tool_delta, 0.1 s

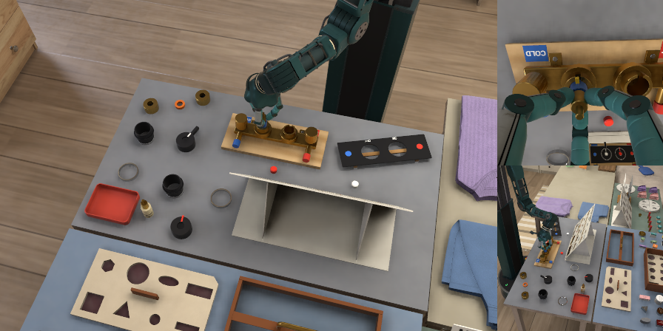R 0 1223 917, 0 100 0, 69 0 -73, 13, tips 0 -16 152, 12 7 152, -12 7 153. Base. Camera 1321, -3 85 53, 100 3 0

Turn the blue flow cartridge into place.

R500500500501500506487t500506497i492495496m509494495 B500500500
